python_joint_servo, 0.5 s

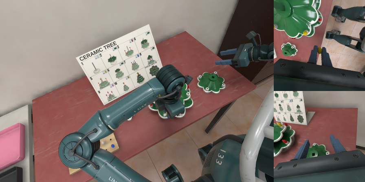R joints 109 93 -103 125 -91 37 4, 470 -311 949, 74 42 -53, 49 -87 0, 65. L joints 112 32 -80 116 -63 100 -3, 329 85 992, -1 0 -100, -100 2 1, 14. Torso joints 258. Base. Camera 128 231 1518, 56 -13 -82, -43 -89 -15
right.servo_j([1.902, 1.631, -1.798, 2.185, -1.586, 0.653, 0.074])
right.gripper.move(0.065)
left.servo_j([1.954, 0.563, -1.402, 2.027, -1.102, 1.751, -0.056])
left.gripper.move(0.014)
torso.move(0.258)
base.move(0.000, 0.000, 0.000)

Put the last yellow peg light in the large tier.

right.servo_j([1.901, 1.632, -1.799, 2.185, -1.586, 0.651, 0.073])
left.servo_j([1.941, 0.256, -1.394, 1.848, -1.142, 1.717, -0.252])
left.gripper.move(0.010)
